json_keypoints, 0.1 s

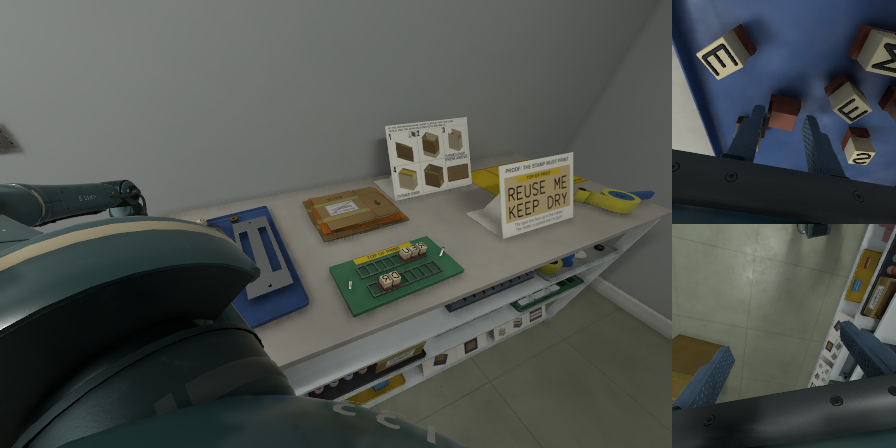R 306 -329 1148, 0 0 -100, 0 100 0, 110. L 43 703 897, -12 -21 -97, 88 -47 0, 40. Base. Head 44 38. Camera 91 60 1369, 57 55 -61, 70 -72 0
{"right": {"points": [306.1, -328.8, 1268.3, 306.0, -393.8, 1148.3, 306.2, -263.8, 1148.3]}, "left": {"points": [57.3, 728.5, 1013.9, 69.7, 689.1, 897.3, 16.9, 717.0, 897.6]}, "base": [0.0, 0.0, 0.000], "head": [0.769, 0.662]}

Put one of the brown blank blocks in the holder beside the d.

{"right": {"points": [306.0, -328.9, 1268.3, 305.9, -393.9, 1148.3, 306.1, -263.9, 1148.3]}, "left": {"points": [56.4, 727.9, 1013.1, 69.0, 689.0, 896.3, 16.5, 717.4, 896.5]}, "base": [-0.1, 0.0, 0.000], "head": [0.766, 0.662]}
